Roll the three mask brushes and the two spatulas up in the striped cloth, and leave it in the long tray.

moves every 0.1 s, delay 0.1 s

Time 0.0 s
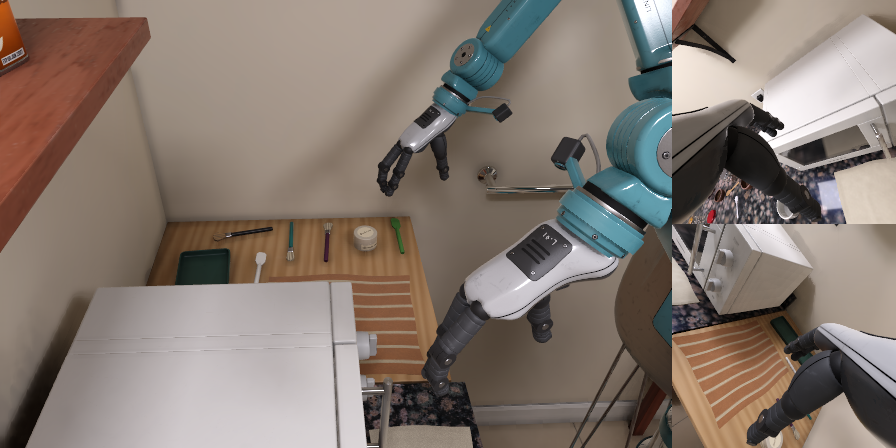C536 R541631458500600500408500460096t515488623i521606624m504606625e610530476 L538595331500600500592500539096t515512623i521394624m504394625e605597313

hold
B504498500
B515494500
B529489499
B541484499
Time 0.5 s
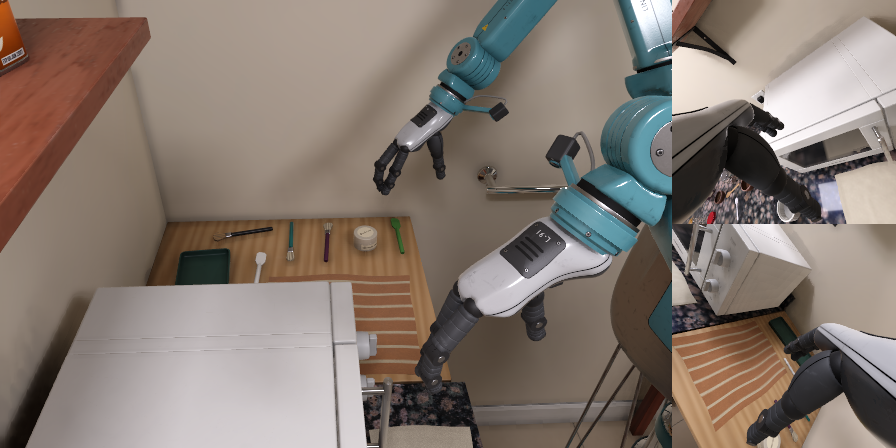C536 R538631458500600500408500460096t515488623i521606624m504606625e607530476 L535594331499600500592501539096t515512623i521394624m504394625e602597313

B549480499
B552479499
B550480499
B544482499
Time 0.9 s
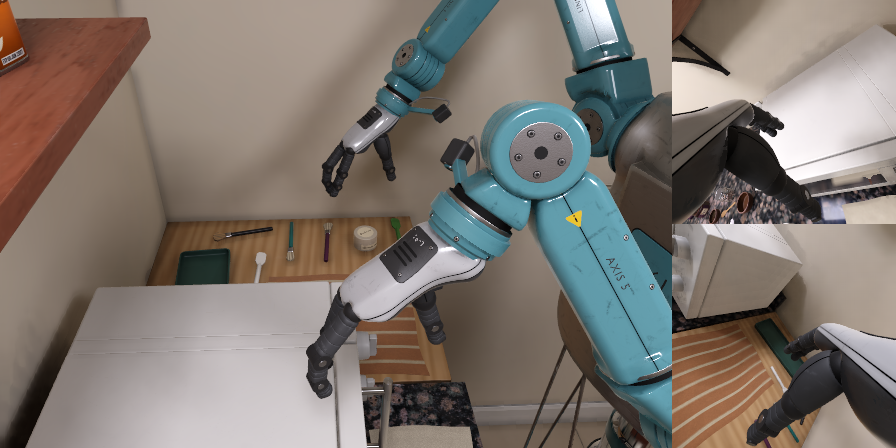C536 R514631458500600500408500461096t515488623i521606624m504606625e586530476 L510595331500600500592500539096t515512623i521394624m504394625e580597312

B535486499
B522491500
hold
hold
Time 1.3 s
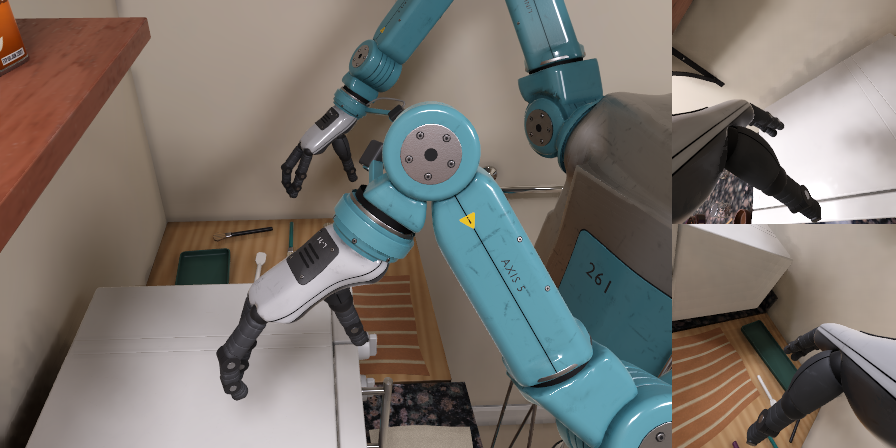C536 R498632458501600500408501461096t515488623i521606624m504606625e569530475 L494596331501600500592500538096t515512623i521394624m504394625e563597312

hold
hold
hold
hold
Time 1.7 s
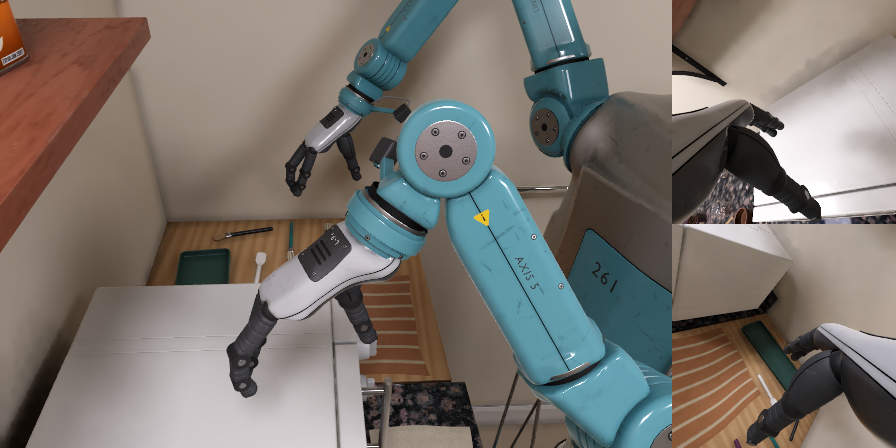C536 R500631458500600500408500461096t515488623i521606624m504606625e569530476 L496595331500600500592500538096t515512623i521394624m504394625e564597312

hold
hold
hold
hold
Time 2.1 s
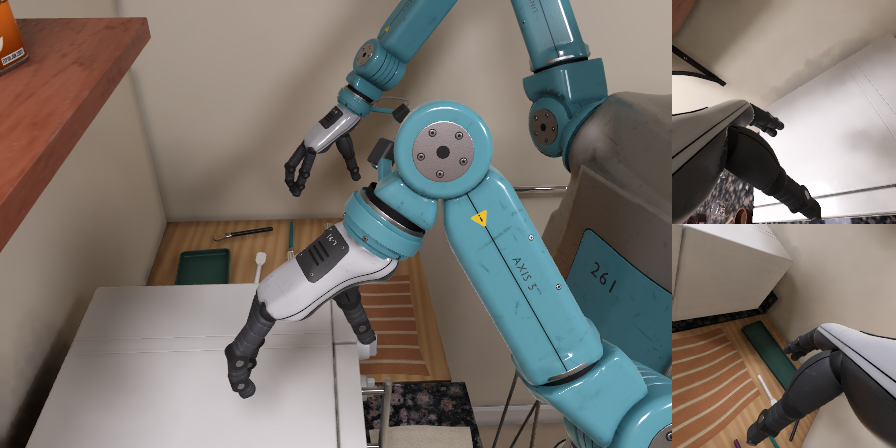C536 R500631458500600500408500461096t515488623i521606624m504606625e569530475 L496595331500600500592500538096t515512623i521394624m504394625e563597312

R499501501
R498504503500501500500t500506501i500494501m500494500
R496509507500502500500t500511501i500489501m500488500
R493516512500503500500t500511501i500488501m500488500
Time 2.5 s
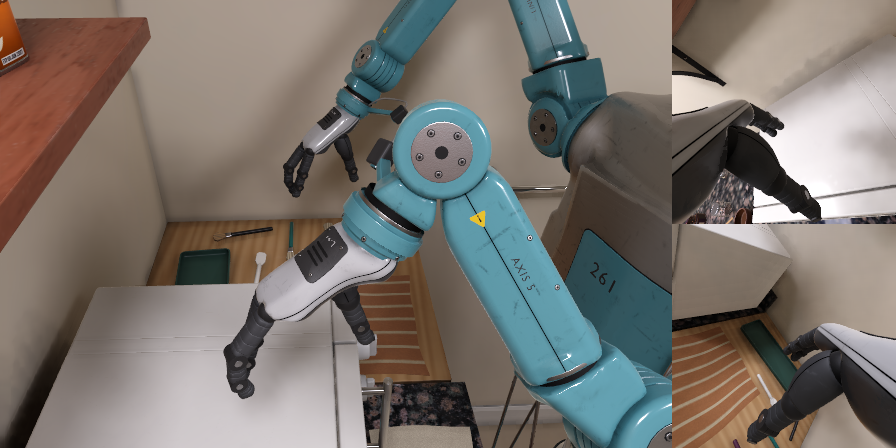C536 R499632459500600500408500462096t515491624i521602625m504603625e568531476 L496595331500600500592500538096t515512623i521394624m504394625e563597312

R491522517500504500500t500512500i500488500m500488500
R490529521500506500500t500512500i500489500m500488500
R490532524500507500500t500512500i500489500m500488500
R488533525500507500500t500512500i500489500m500488500
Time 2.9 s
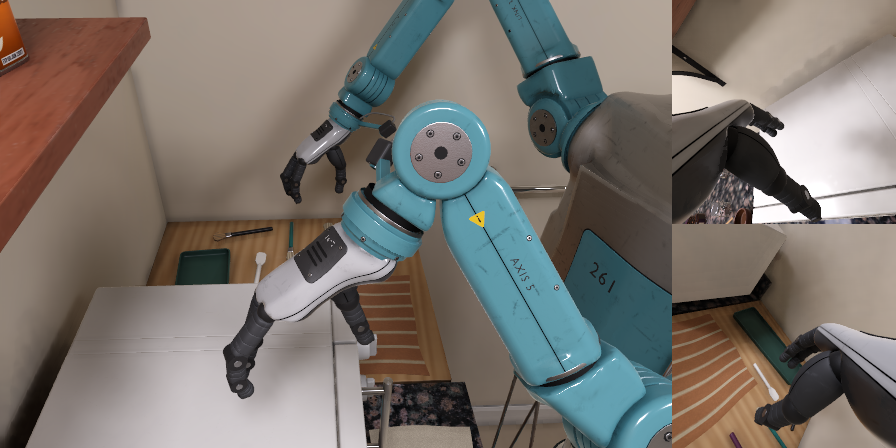C536 R496643467501600499405500468065t515507624i521586626m504587625e564539484 L496595331500600500592500538096t515512623i521394624m504394625e563597312

R487533525500507500500t500511500i500489500m500488500
R485533524501507501500t500509500i500495500m500495500
R484532525501507501500t500502500i500495500m500495500
R485531525500507500500t500503500
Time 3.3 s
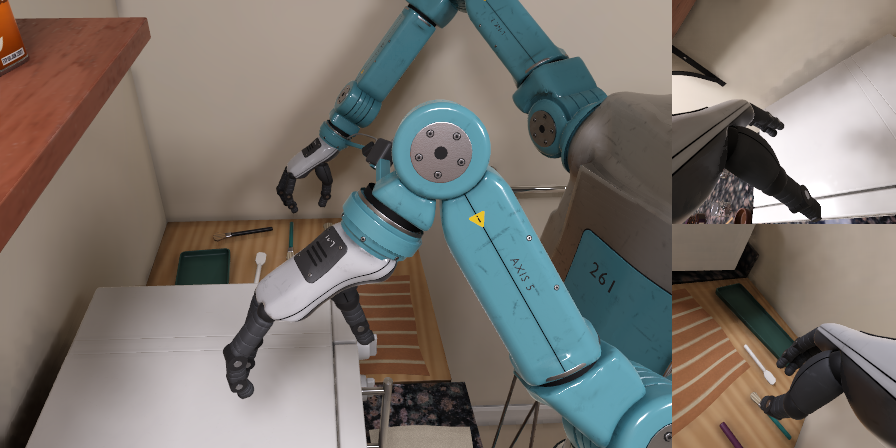C536 R490657477501600499402500478041t515519624i521575626m504575625e560553493 L496595331500600500592500538096t515512623i521394624m504394625e563597312

R487531525500508500500i500496499
R488531525501508500500t501511498i500492498m500496499
R489531524501507501500t500501500i500499500m500499500
R490529520500506501500i500503501m500501500
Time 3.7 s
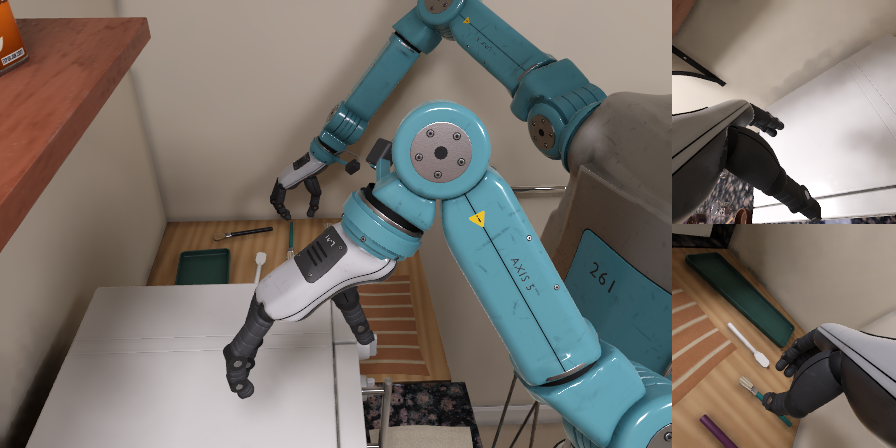C536 R485670488501600500401501489030t516525624i521568624m504571625e555566497 L496595331500600500592500538096t515512623i521394624m504394625e563597312

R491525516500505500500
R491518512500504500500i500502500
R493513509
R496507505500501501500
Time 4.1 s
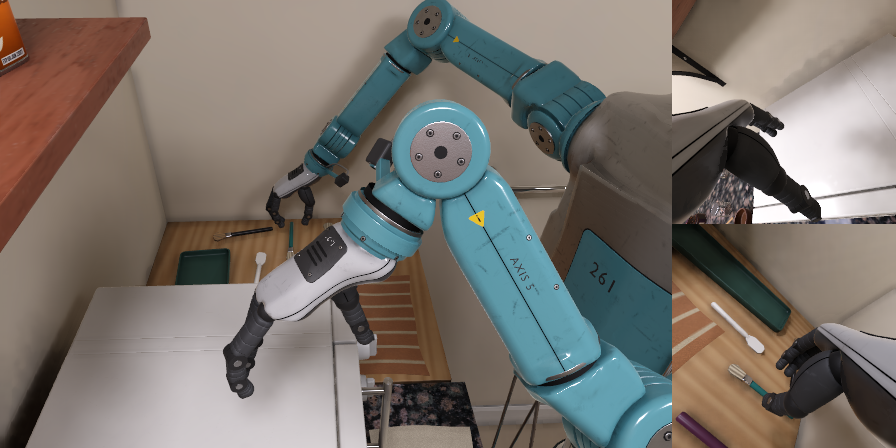C536 R481680494501600499400501496036t515521624i521573625m504573625e552577498 L496595331500600500592500539096t515512623i521394624m504394625e563597312

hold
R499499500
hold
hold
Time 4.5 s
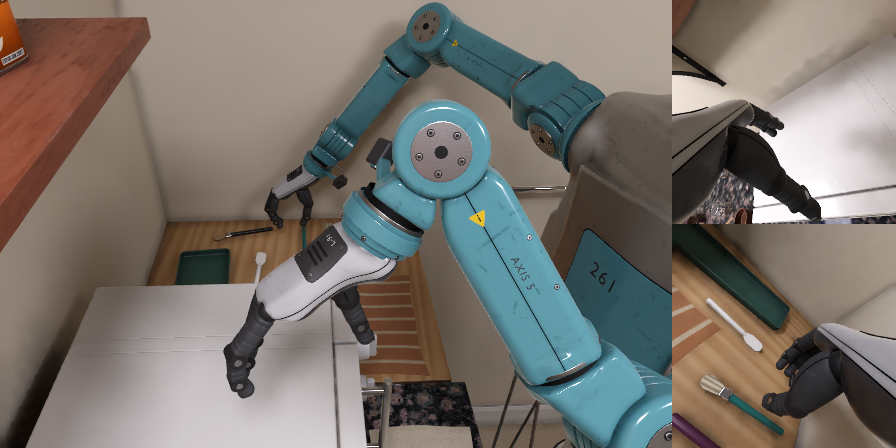C536 R480681495500600499400500496036t515521624i521572625m504573625e552579499 L496595331500600500592500538096t515512623i521394624m504394625e563597312

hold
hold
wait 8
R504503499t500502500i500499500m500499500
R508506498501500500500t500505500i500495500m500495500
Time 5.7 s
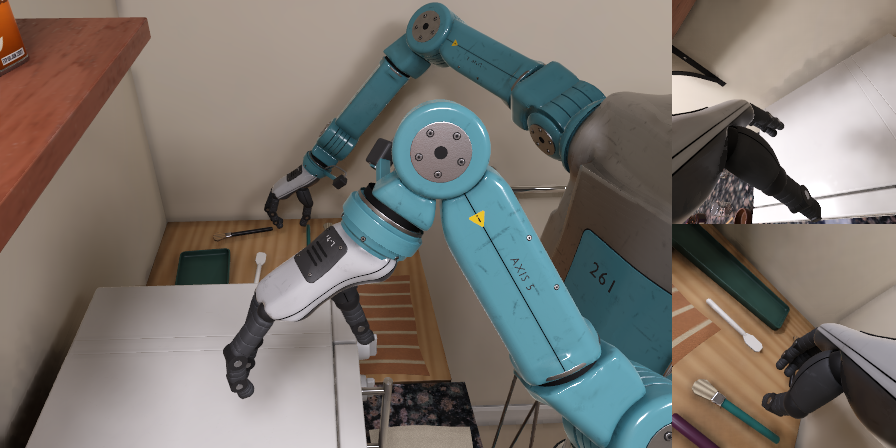C536 R480681495500600499400500496036t515521624i521572625m504573625e552579499 L496595331500600500592500538096t515512623i521394624m504394625e563597312

R514509498
R517511497t500504500i500498500m500499500
R514516497t501513497i500493498m500496499
R509519497t499500500i500499500m500499500
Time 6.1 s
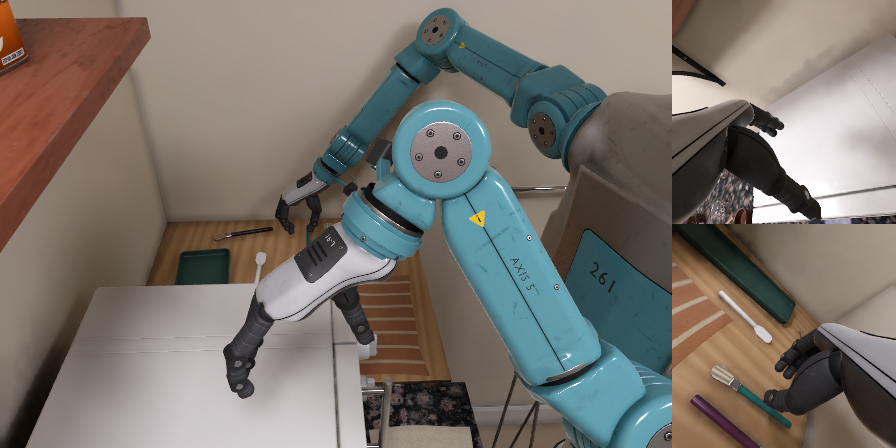C536 R486685494500600500400500496027t515527624i521568625m504569625e557583502 L496595331500600500592500538096t515512623i521394624m504394625e563597312

R505518498t500497500
R502514498i500503501
R501508499
hold
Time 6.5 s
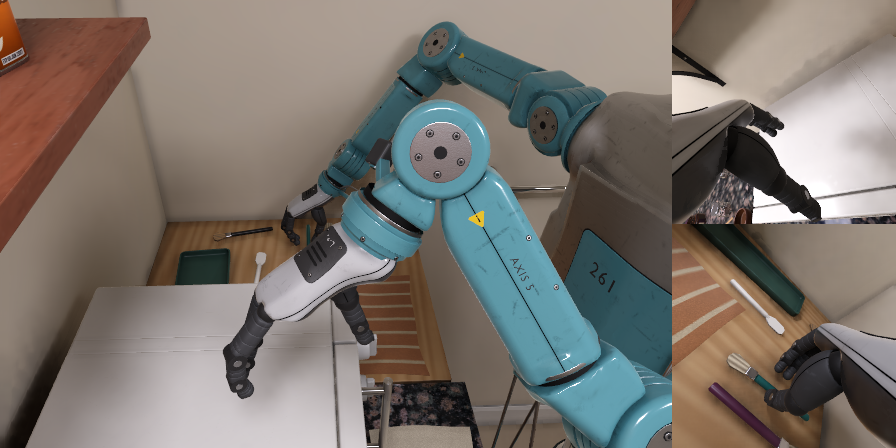C536 R488692493500600500400500496026t515526624i521567625m504567625e558589504 L496595331500600500592500538096t515512623i521394624m504394625e563597312

R500500500500499500500
hold
hold
hold
R499500500
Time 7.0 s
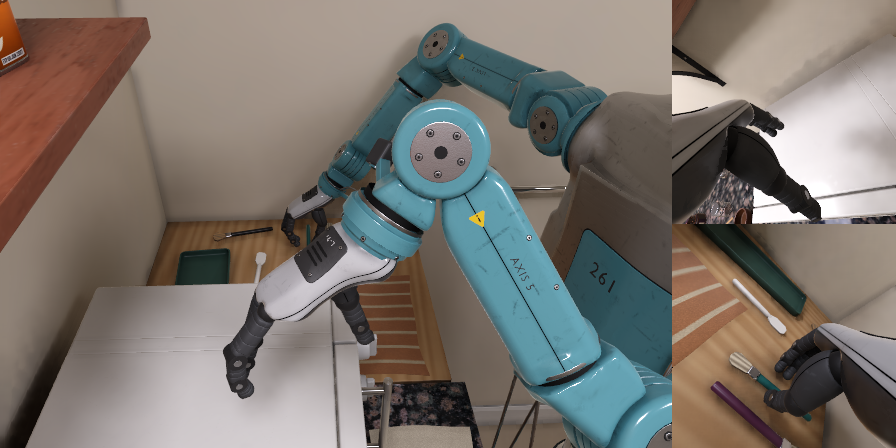C536 R488692493500600500400500495027t515526624i521568625m504567625e558590504 L496595331500600500592500538096t515512623i521394624m504394625e563597312

R499501500
R499503500
R500503501
R500503501
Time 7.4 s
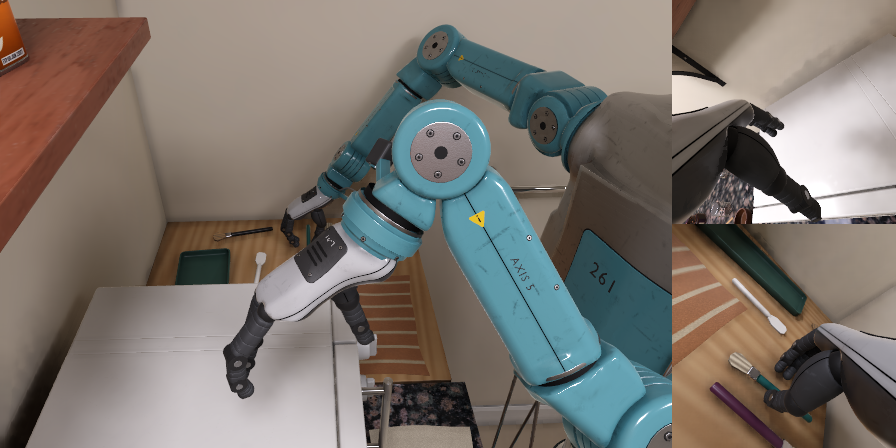C536 R488693493500600500400500495027t515526624i521568625m504567625e558591503 L496595331500600500592500538096t515512623i521394624m504394625e563597312

R500503500
R500503499
R500503500
R499503500
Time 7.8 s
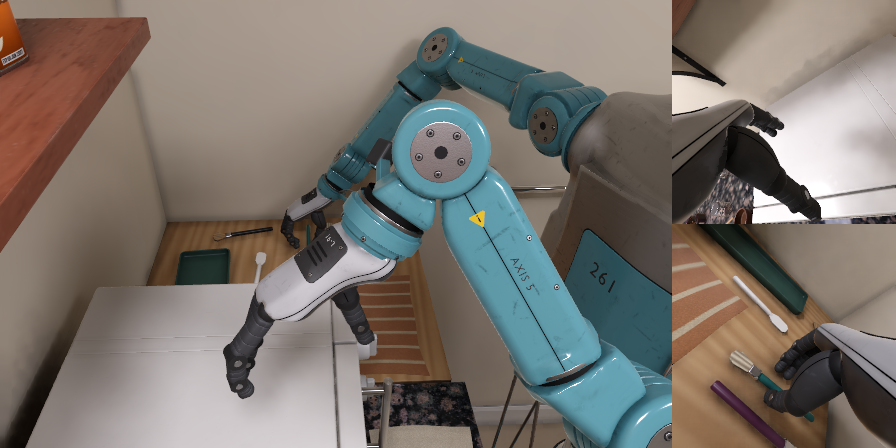C536 R488694493500600500400500495027t515526624i521567625m504567625e558592503 L496595331500600500592500538096t515512623i521394624m504394625e563597312

R500500500
hold
hold
hold
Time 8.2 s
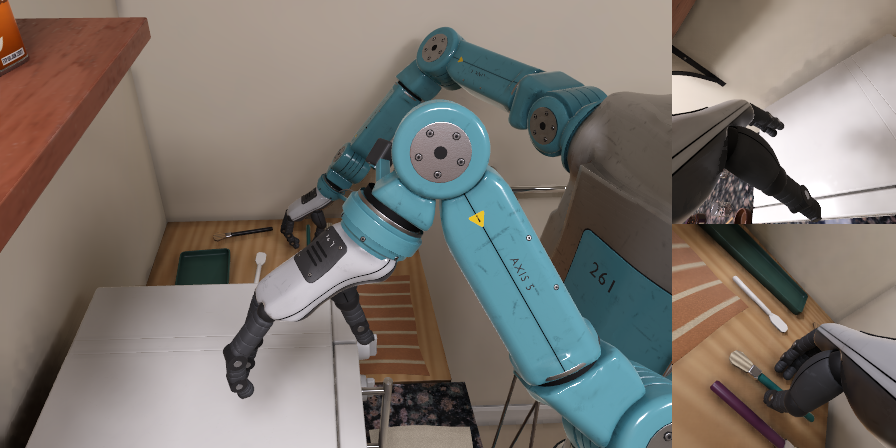C536 R488694493500600500400500495027t515526624i521567625m504568625e558592503 L496595331500600500592500538096t515512623i521394624m504394625e563597312

hold
hold
hold
R500499500
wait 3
Rt500504500i500496500m500495500
hold
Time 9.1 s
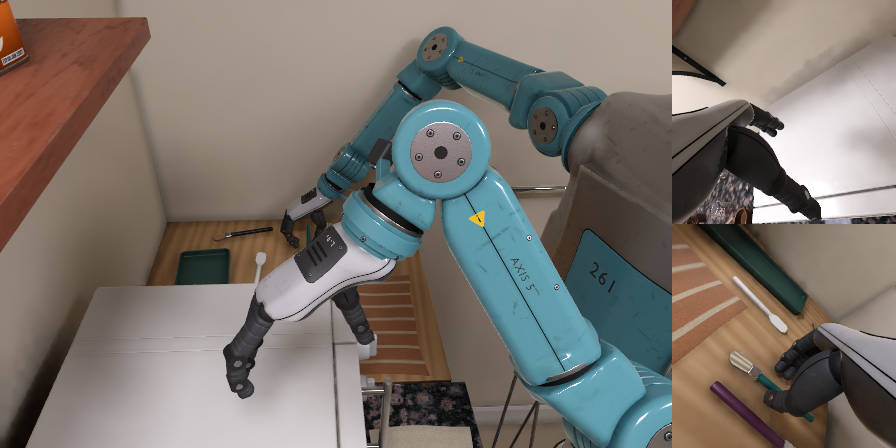C536 R488694493500600500400500495027t515526624i521567625m504567625e558592503 L496595331500600500592500538096t515512623i521394624m504394625e563597312

Rt500504500i500495500m500495500
Rt500504500i500495500m500495500
Ri500495500m500495500
Rt500503500i500495500m500495500
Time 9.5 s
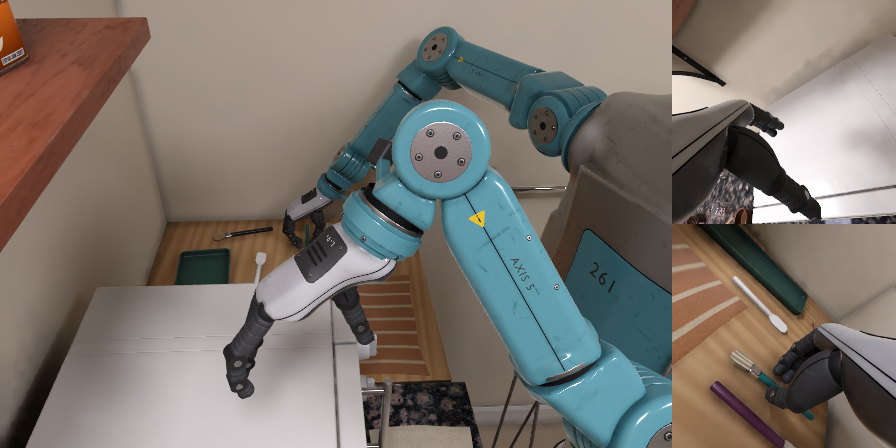C536 R488694493500600500400500495015t516531624i521561625m504561625e558592503 L496595331500600500592500538096t515512623i521394624m504394625e563597312

Rt500503500i500495500m500495500
Rt499504500i500495500m500495500
Ri500495500m500495500
Rt500499500i500495500m500499500
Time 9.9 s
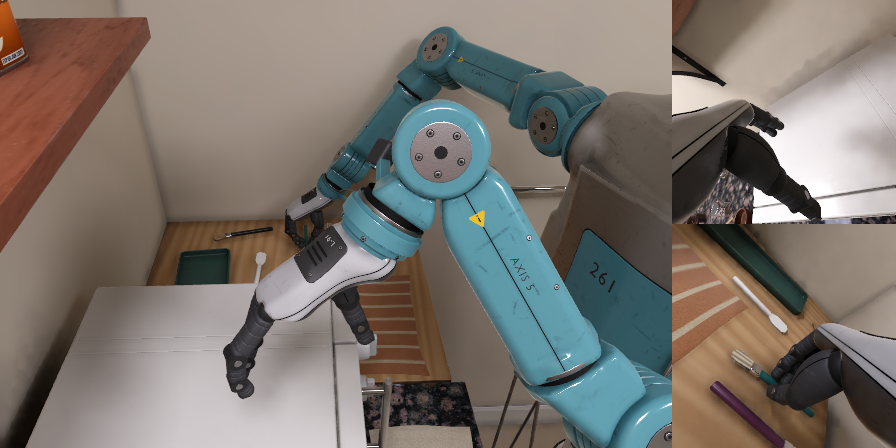C536 R488694493500600500400500495006t515534624i521555626m504555626e558592503 L496595331500600500592500538096t515512623i521394624m504394625e563597312

Rt500503499i500498499m500499499
Rt501509497i500496498m500498498
Rt501514496i499494497m500496498
Rt501510497i499495498m500497499
